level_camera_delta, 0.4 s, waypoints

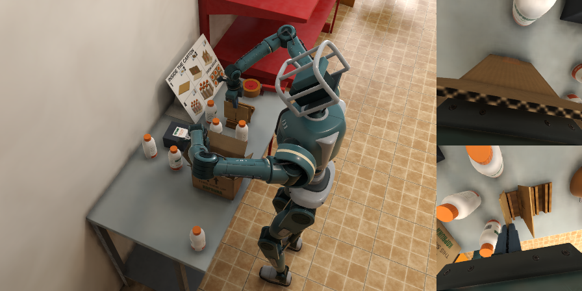R 71 1407 1394, 9 100 -2, 41 -2 91, 2. L -91 1448 1075, 7 100 -2, 39 -1 92, 2. Base. Camera 2432, -1 78 63, 100 1 0

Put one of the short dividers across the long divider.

R498401489498473500498 L500500500500500500498 B500500500
